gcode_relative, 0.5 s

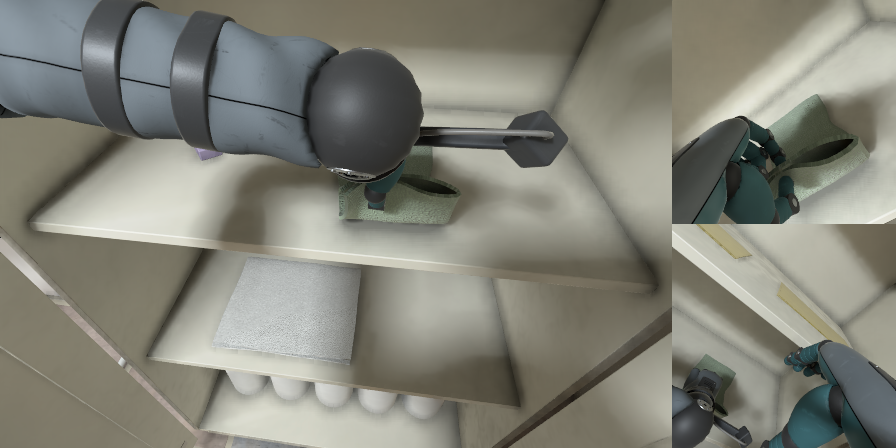R 291 -35 1314, 32 -8 -94, 94 -6 33, 96, tips 15 -12 123, 21 106 124, 4 106 125, -13 107 122, -28 104 102. L 448 4 1012, 24 0 -97, -97 0 -24, 0, tips 18 -35 107, 20 -52 108, 6 -45 63, -10 -43 56, -22 -42 51. Camera 134 11 1263, 70 9 -71, 13 -99 0

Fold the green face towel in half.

T1 G91 G1 X0.5 Y-0.1 Z-0.1
T2 G91 G1 X89.4 Y2.9 Z25.7 A0.3 B10.1 C-0.3 S0.1
